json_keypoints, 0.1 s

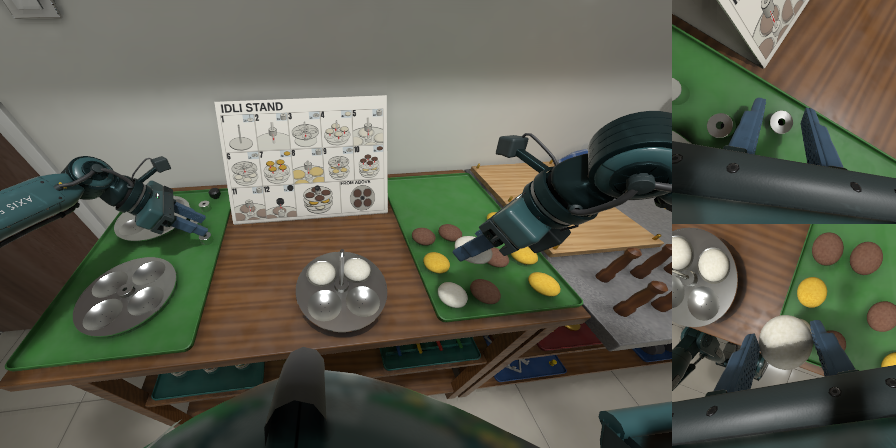R 364 -258 171, 35 21 -92, 53 -85 1, 55. L 581 263 60, 21 -58 -79, -94 -34 0, 39. Base. Camera 111 -9 479, 72 -8 -69, -11 -99 0
{"right": {"points": [322.9, -282.8, 281.2, 344.8, -226.5, 171.0, 383.9, -289.9, 171.6]}, "left": {"points": [556.1, 332.6, 155.2, 553.8, 253.3, 60.5, 608.9, 273.4, 60.5]}, "base": [0.0, 0.0, 0.000]}

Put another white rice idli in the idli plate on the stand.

{"right": {"points": [319.7, -225.3, 293.1, 348.7, -172.3, 183.3, 379.0, -238.3, 183.5]}, "left": {"points": [556.1, 332.8, 155.0, 553.7, 253.4, 60.4, 608.9, 273.5, 60.4]}, "base": [-0.2, -0.2, 0.000]}
